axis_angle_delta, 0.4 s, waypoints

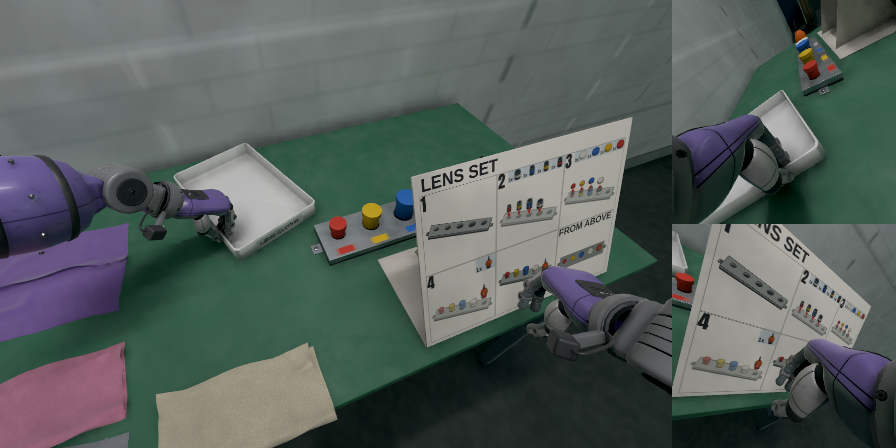R 383 -233 103, 5 0 -100, 100 0 5, 20, tips 15 29 124, 24 64 125, 6 65 125, -10 40 66. L 477 331 31, 0 1 -100, -82 57 0, 0, tips 15 -38 123, 21 -50 125, 5 -51 125, -13 -51 122. Base. Head 12 50. Camera 140 16 540, 63 13 -77, 21 -98 0

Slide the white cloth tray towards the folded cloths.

right position: 0.0 0.0 0.0; gripper: 2.0; thumb: 0.0 0.0 0.0; index: 0.0 0.1 0.0; middle: 0.0 0.0 0.0; ring: 0.0 0.0 0.0
left position: -2.0 -1.2 -0.2; rotation: -0.03 0.01 1.00 11.1; thumb: 0.5 -3.9 -2.2; index: -0.2 2.4 -1.4; middle: 0.1 1.5 -0.9; ring: 0.1 0.7 -0.3
base: 0.0 0.0 0.0
